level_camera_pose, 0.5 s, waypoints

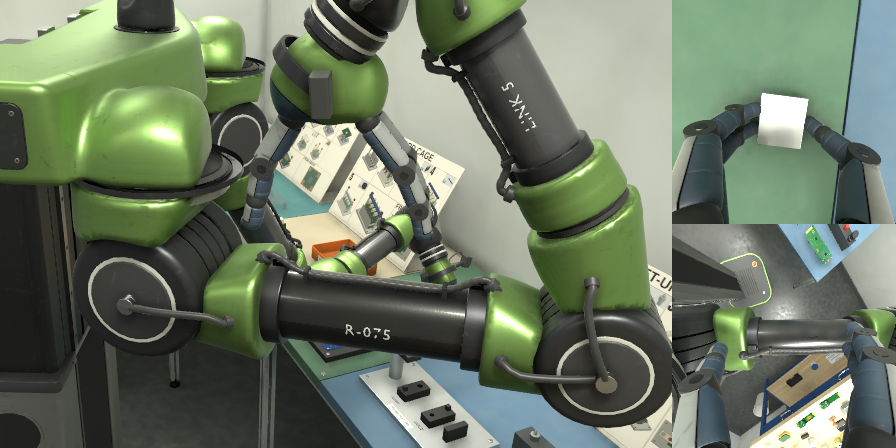R 14 229 542, 11 99 8, 99 -9 -14, 126, tips 0 -73 146, 12 74 147, -12 74 147. L 293 791 1331, 26 96 13, 42 1 -91, 43, tips 0 28 145, 12 -31 147, -12 -33 146. Base. Camera 1661, 2 40 92, 100 -6 0
R503557385511599508599491486126t500500500i500500500m500500500 L573698583526596513542501409043t500500500i500500500m500500500 B500500500

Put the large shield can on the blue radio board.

L563686583524595519564499424029t500491498i500513497m500505500
